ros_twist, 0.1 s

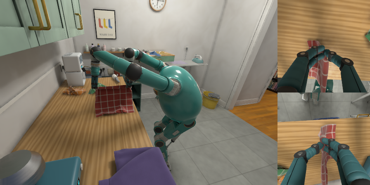R 386 200 1058, 0 16 -99, -35 93 15, 0, tips 0 -9 146, 12 2 147, -12 2 147. L 613 285 1071, 15 6 -99, 35 -94 0, 0, tips 0 9 146, 12 -5 148, -12 -4 146. Base. Camera 236 1059 1433, 7 -89 -44, -99 -10 3

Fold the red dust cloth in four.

right_twist: {linear: {x: -0.038, y: 0.108, z: 0.107}, angular: {x: 0.30, y: 0.04, z: 0.04}}
right_gripper: {position: 0.000}
right_thumb: {thumb_x: 0.000, thumb_y: 0.000, thumb_z: 0.000}
right_index: {index_x: 0.000, index_y: 0.000, index_z: 0.000}
right_middle: {middle_x: 0.000, middle_y: 0.000, middle_z: 0.000}
left_twist: {linear: {x: -0.043, y: 0.107, z: 0.111}, angular: {x: 0.07, y: -0.11, z: 0.00}}
left_gripper: {position: 0.000}
left_thumb: {thumb_x: 0.000, thumb_y: 0.000, thumb_z: 0.000}
left_index: {index_x: 0.000, index_y: 0.000, index_z: 0.000}
left_middle: {middle_x: 0.000, middle_y: 0.000, middle_z: 0.000}
cmd_vel: {linear: {x: 0.000, y: 0.000}, angular: {z: 0.00}}
